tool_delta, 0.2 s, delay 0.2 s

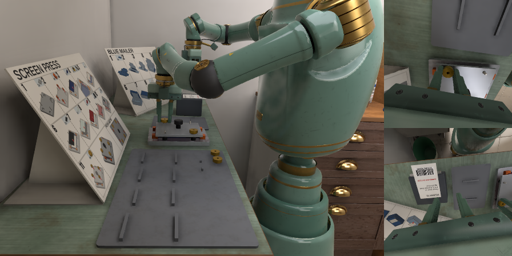R 8 172 1178, 0 100 0, 19 0 -98, 40. L -81 280 948, 0 100 0, 100 0 -4, 25. Base. Camera 334, 2 31 95, 100 -5 0

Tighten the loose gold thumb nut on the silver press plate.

R500500500 L500500498500500500511 B500500500
